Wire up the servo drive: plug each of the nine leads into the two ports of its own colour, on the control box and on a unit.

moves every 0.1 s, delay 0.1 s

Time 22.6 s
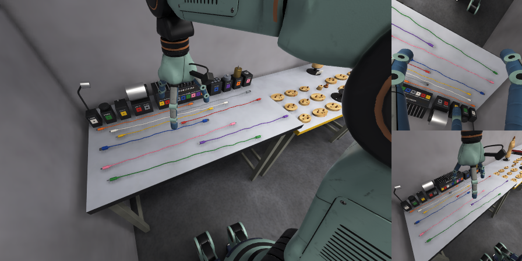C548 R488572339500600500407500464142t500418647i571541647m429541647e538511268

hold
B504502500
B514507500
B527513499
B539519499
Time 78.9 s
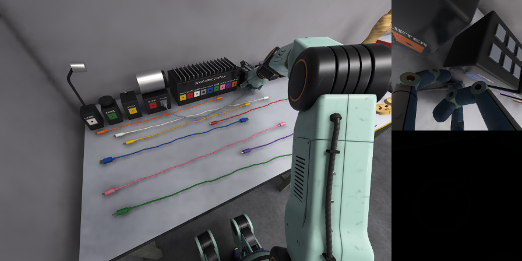C548 R569609427493576565591478535023t500481640i482490595m484511646e555533306

R503503491m484498504
R503503490m482499503
R504504489m481499503
R504504488m480500502
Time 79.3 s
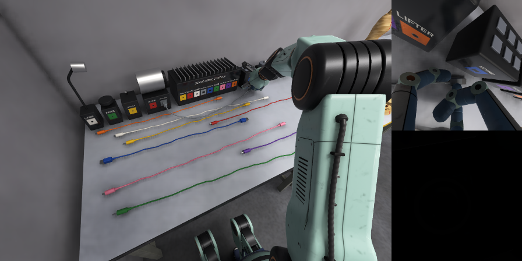C548 R574606421493575565591477536024t500481640i482490595m483510647e560529301

R503503489m488499501
R503500489m506502498
R504501489m513502497
R504501489m511501498
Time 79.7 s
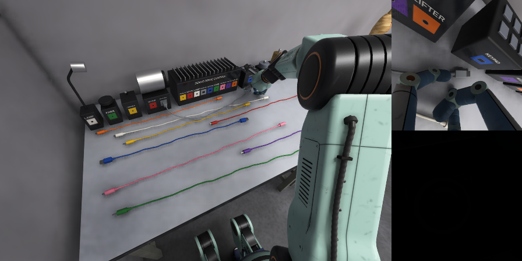C548 R576607416493576565591478536032t500481640i482490595m470510648e560527298

R503500490
R503500492
R502500494m501500500
R501499496
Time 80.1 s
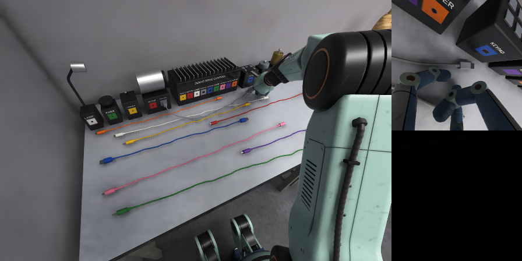C548 R573609414493576565591478535025t500481640i482490595m481511646e554526298

hold
hold
hold
R499499501500499499500
R498498502500497498500
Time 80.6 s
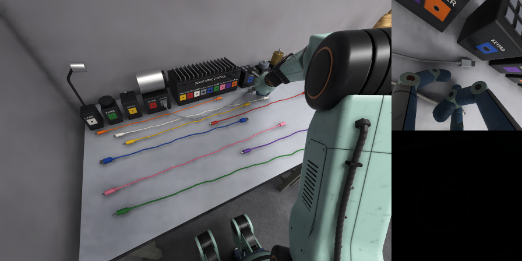C548 R573609413493576565591478535025t500481640i482490595m482511646e554526297

R497497504499495496500
R495496506499492494500
R493495508499490493500
R492496509499489493500
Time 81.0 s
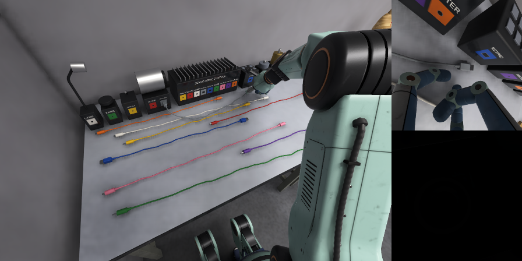C548 R572608415493577564586473542025t500481640i482490595m482511646e554526298

R491498511500488492500
R490500512500488491500
R490502513501488492500
R491503513501488493500
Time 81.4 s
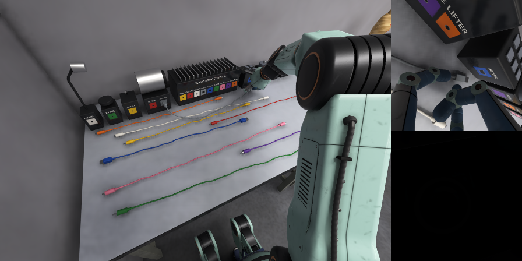C548 R568607419491578561574463557025t500481640i482490595m482511646e554529301

R492504512501490494500
R493503510501492495500
R495502507501495496500
R497501504501497498500
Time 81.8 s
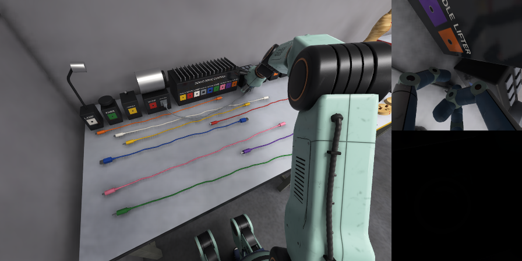C548 R564608425489579561560456567025t500481640i482490595m482511646e554533305

hold
hold
hold
R501502501
